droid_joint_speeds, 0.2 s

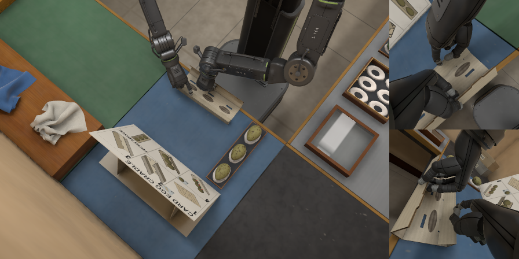R joints 52 31 -105 81 68 -16 -13, 427 -51 37, 0 2 -100, 35 94 2, 0, tips 28 65 79, 24 92 102, 5 34 54, -8 32 49, -18 31 46. L joints 35 20 -80 87 36 -76 71, 348 17 45, -56 -2 -83, -83 -2 56, 0, tips 13 -32 104, 17 -41 105, 4 -42 104, -10 -41 102, -22 -39 91. Torso joints 912. Base. Camera 890 391 1419, -24 -20 -95, -64 77 1

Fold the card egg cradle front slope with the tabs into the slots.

[0.00, 0.00, 0.00, 0.00, -0.01, 0.00, 0.01, 1.00, 0.000, 0.000, 0.000, 0.000, 0.000, 0.000, 0.000, 0.000, 0.000, 0.000, 0.000, 0.000, 0.000, 0.000, 0.000, 0.14, -0.02, -0.15, -0.13, 0.30, 0.07, -0.02, 1.00, 0.000, 0.000, 0.000, 0.000, 0.000, 0.000, 0.000, 0.000, 0.000, 0.000, 0.000, 0.000, -0.003, -0.005, 0.000, 0.000, 0.000, 0.000, 0.00]
